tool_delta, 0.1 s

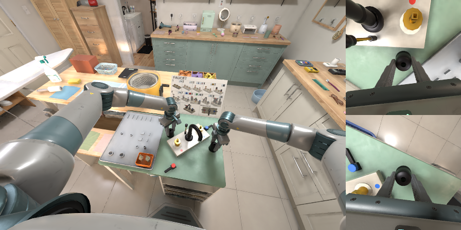R 268 734 388, 0 100 0, 11 0 -99, 47. L -17 734 498, 0 100 0, -72 0 -69, 46. Base. Head 10 48. Camera 777, 0 75 67, 100 0 0

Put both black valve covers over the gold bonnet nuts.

R501500487500500500490 L500500487500500500490 B500500500
